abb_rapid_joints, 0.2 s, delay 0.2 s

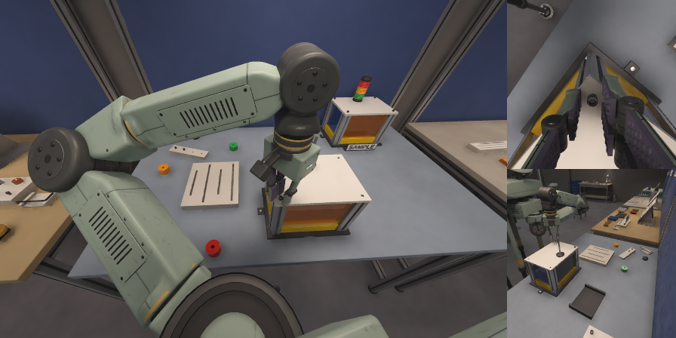R joints -39 107 50 132 49 105 139, 443 -146 186, 0 0 -100, 90 44 0, 19. Torso joints 618. Base. Camera 234 -21 501, 69 -19 -70, -27 -96 0
MoveAbsJ [-38.6,107.0,49.8,131.7,49.2,105.4,138.7], vmax, fine, tool0;
g_MoveTo 18.8;
Set_torso [618.1];
Set_base [0.0,0.0,0.0];

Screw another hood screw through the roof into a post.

MoveAbsJ [-46.0,115.6,52.1,131.8,45.9,97.1,89.8], vmax, fine, tool0;
g_MoveTo 19.0;
Set_base [-0.2,0.0,0.0];
